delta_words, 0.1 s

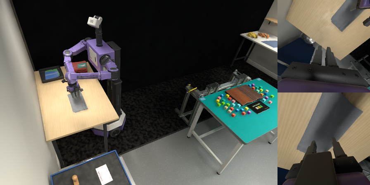R -538 1345 1438, 1 100 0, 34 -1 94, 54. L -461 1104 1183, 0 100 0, 54 0 84, 16. Base. Camera 2219, 5 65 76, 100 -8 0

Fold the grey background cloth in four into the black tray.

R down 2 cw 8 tipleft 1 B500500500
